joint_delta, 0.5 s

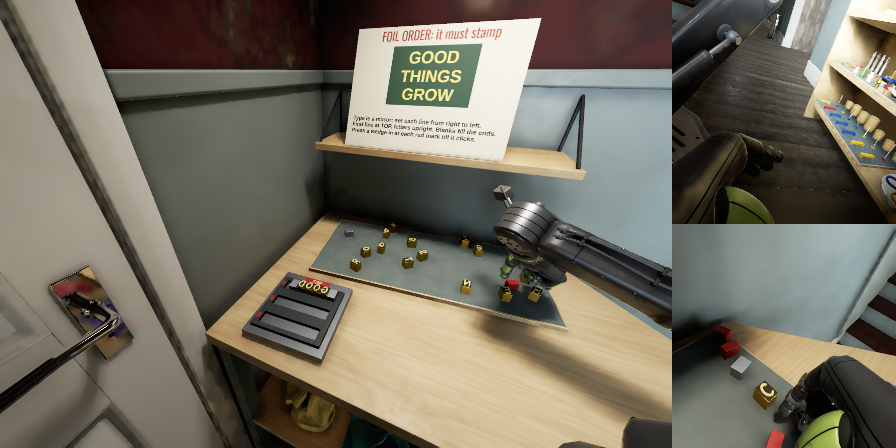R joints 124 101 -115 117 46 -110 131, 318 -599 906, 33 -17 -93, -46 -89 -1, 21, tips 15 21 125, 15 72 126, 6 43 74, -10 40 66, -22 39 59. L joints 20 0 128 35 62 67 35, -63 380 401, -65 52 -56, 66 75 -6, 96, tips 15 12 123, 21 -106 124, 4 -106 125, -13 -107 122, -28 -104 102. Torso joints 305. Base. Head -26 31. Camera 100 -41 1297, 77 -38 -51, -44 -90 0

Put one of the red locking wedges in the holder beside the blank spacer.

R499495498499502500504501t500500500i500499500m500500500r500500500l501500500 B500500500
